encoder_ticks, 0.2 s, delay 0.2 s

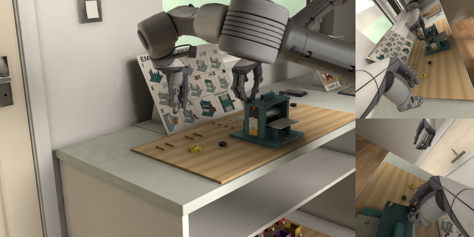R joints 115 42 -104 111 103 -27 16, 586 73 915, -1 -1 -100, 31 95 -1, 16, tips 16 34 134, 25 66 135, 6 65 134, -11 47 60. L joints 101 97 -94 107 131 -56 -39, 567 402 958, 0 0 -100, -50 87 0, 29, tips 15 -28 134, 25 -74 135, 7 -74 135, -12 -74 131. Torso joints 556. Base. Camera -282 1229 1281, 69 -67 -29, -70 -71 -3
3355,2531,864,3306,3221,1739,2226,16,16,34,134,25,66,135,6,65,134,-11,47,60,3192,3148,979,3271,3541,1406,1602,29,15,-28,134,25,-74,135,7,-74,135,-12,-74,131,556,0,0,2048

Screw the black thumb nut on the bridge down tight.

3387,2521,800,3399,2779,1625,2953,1,17,51,129,24,58,133,6,59,132,-11,47,60,3193,3149,979,3272,3539,1406,1604,29,15,-29,134,25,-74,135,7,-75,135,-12,-74,131,556,0,0,2048
